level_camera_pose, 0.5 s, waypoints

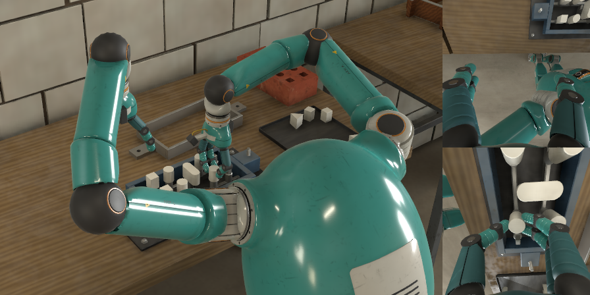R 6 1123 1492, -3 100 0, -59 -2 80, 17, tips 0 -18 144, 12 16 146, -12 14 146. L -190 874 1202, 0 100 0, 84 0 54, 126, tips 0 75 145, 12 -74 147, -12 -74 147. Base. Camera 2059, 1 58 82, 100 -2 0
R502781623497600500441498580017t500500500i500500500m500500500 L452719551500600500584500554126t500500500i500500500m500500500 B500500500

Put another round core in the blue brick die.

R502781623497600500441498580030t500492500i500508500m500508500
